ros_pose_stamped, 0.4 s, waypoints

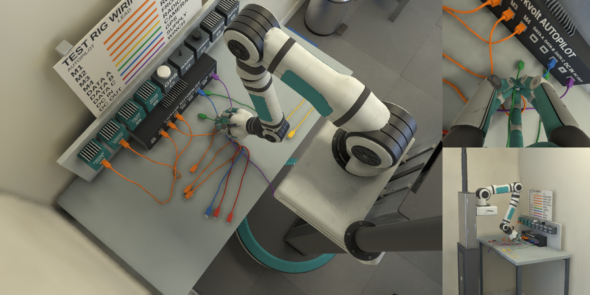R 461 40 898, 74 14 -65, -2 -97 -24, 12, tips 0 -14 147, 13 -4 147, 9 11 146, -8 11 146, -14 -5 146. Base. Camera 192 420 2126, 16 -24 -96, -79 -61 2
pose: {position: {x: 0.4608, y: 0.0403, z: 0.8983}, orientation: {x: -0.908, y: 0.059, z: -0.402, w: 0.104}}
gripper: {position: 0.0123}
thumb: {thumb_x: 0.0000, thumb_y: -0.0145, thumb_z: 0.1469}
index: {index_x: 0.0131, index_y: -0.0042, index_z: 0.1466}
middle: {middle_x: 0.0087, middle_y: 0.0112, middle_z: 0.1462}
ring: {ring_x: -0.0081, ring_y: 0.0113, ring_z: 0.1464}
little: {little_x: -0.0139, little_y: -0.0047, little_z: 0.1462}
base: {forward: 0.0000, left: 0.0000, turn_left: 0.000}

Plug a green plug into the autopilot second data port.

pose: {position: {x: 0.4583, y: 0.0477, z: 0.8947}, orientation: {x: -0.906, y: 0.088, z: -0.405, w: 0.090}}
gripper: {position: 0.0331}
thumb: {thumb_x: 0.0000, thumb_y: -0.0265, thumb_z: 0.1468}
index: {index_x: 0.0248, index_y: -0.0081, index_z: 0.1470}
middle: {middle_x: 0.0154, middle_y: 0.0212, middle_z: 0.1470}
ring: {ring_x: -0.0154, ring_y: 0.0209, ring_z: 0.1468}
little: {little_x: -0.0250, little_y: -0.0081, little_z: 0.1470}
base: {forward: 0.0003, left: -0.0006, turn_left: 0.000}
